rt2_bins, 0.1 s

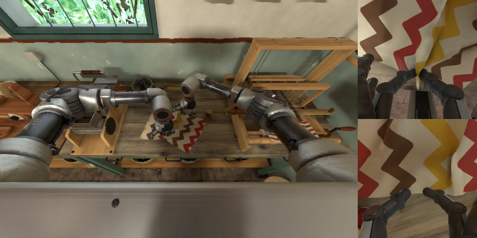R 591 -55 918, 0 0 -100, 36 93 0, 19, tips 0 -20 145, 23 102 129, 0 17 146, -23 102 129. L 429 73 947, 0 1 -100, 0 -100 -1, 0, tips 0 10 145, 23 -78 145, 0 -7 147, -23 -78 145. Base. Head 0 56. Camera 121 1 1557, 56 0 -83, 0 -100 0

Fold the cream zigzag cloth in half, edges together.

0 132 136 126 127 129 129 241 128 133 127 128 126 130 128 121 126 128 125 131 128 128 128 128 128 128 255 128 128 128 128 128 128 128 128 128 128 128 128 128 128 128 128 128
